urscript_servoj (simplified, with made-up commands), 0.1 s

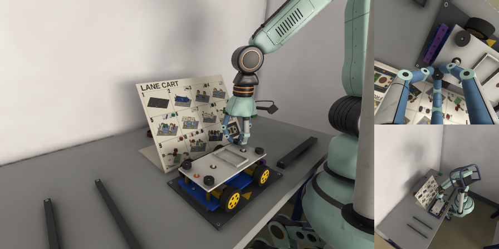R joints -43 -5 132 -11 45 -38, 218 208 91, 0 0 -100, 3 100 0, 17, tips 0 -14 145, 17 5 145, -14 10 146. Torso joints 165. Base. Camera -94 687 360, 71 -60 -37, -64 -77 0
servoj([-0.7533, -0.0879, 2.3081, -0.1898, 0.7853, -0.6603])
rq_move(225)
set_thumb([0.000, -0.014, 0.145])
set_index([0.017, 0.005, 0.145])
set_middle([-0.014, 0.010, 0.146])
set_torso([0.165])
set_base([0.000, 0.000, 0.0000])

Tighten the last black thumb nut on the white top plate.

servoj([-0.7574, -0.0889, 2.3066, -0.1912, 0.7900, -0.1585])
rq_move(215)
set_thumb([0.000, 0.012, 0.127])
set_index([-0.022, -0.009, 0.116])
set_middle([0.019, -0.013, 0.116])
set_base([0.000, 0.000, -0.0001])
